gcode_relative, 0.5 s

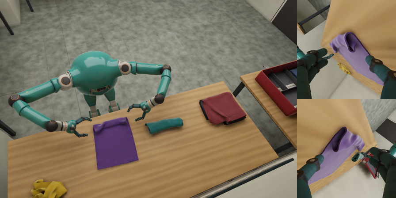R 470 -166 880, 5 82 -58, -65 46 60, 93, tips 0 -56 146, 12 55 147, -12 55 146. L 482 168 881, -4 -82 -57, 69 39 -61, 78, tips 0 48 146, 12 -46 147, -12 -47 146. Base. Camera 1116 -74 2130, -48 27 -83, 37 92 8

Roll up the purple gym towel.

T1 G91 G1 X-1.5 Y11.1 Z-14.3 A-5.9 B-24.4 C19.3 S93.3
T2 G91 G1 X-0.3 Y-12.2 Z-13.9 A2.7 B-25.1 C-19.1 S78.1
